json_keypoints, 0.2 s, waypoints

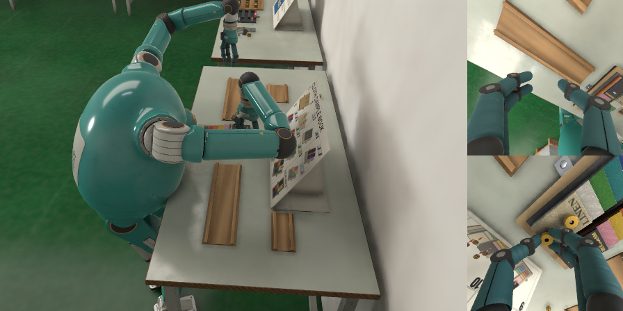R 393 4 910, 1 1 -100, -51 86 0, 8, tips 0 -13 144, 12 13 146, -12 12 146. L 450 380 1042, 0 0 -100, 13 -99 0, 40, tips 0 29 145, 12 -28 146, -12 -28 146. Base. Camera -58 -1113 1813, 26 72 -64, 94 -33 1
{"right": {"points": [392.8, 3.6, 1030.4, 400.7, -8.0, 910.4, 386.2, 16.5, 910.4], "thumb": [0.0, -13.1, 144.3], "index": [11.5, 13.1, 145.6], "middle": [-11.5, 11.8, 145.6]}, "left": {"points": [450.3, 380.6, 1162.4, 453.5, 350.6, 1042.4, 445.9, 410.0, 1042.3], "thumb": [0.0, 29.2, 145.5], "index": [11.5, -27.8, 146.4], "middle": [-11.5, -27.8, 146.5]}, "base": [0.0, 0.0, 0.000]}

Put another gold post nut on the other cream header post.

{"right": {"points": [391.6, 4.2, 1030.4, 393.4, -5.4, 910.4, 391.6, 14.5, 910.4], "thumb": [0.0, -5.0, 141.1], "index": [11.5, 5.8, 143.1], "middle": [-11.5, 5.4, 143.7]}, "left": {"points": [450.2, 380.7, 1162.4, 453.4, 350.8, 1042.5, 445.8, 409.9, 1042.4], "thumb": [0.0, 28.7, 146.0], "index": [11.5, -27.4, 146.3], "middle": [-11.5, -28.0, 146.4]}}
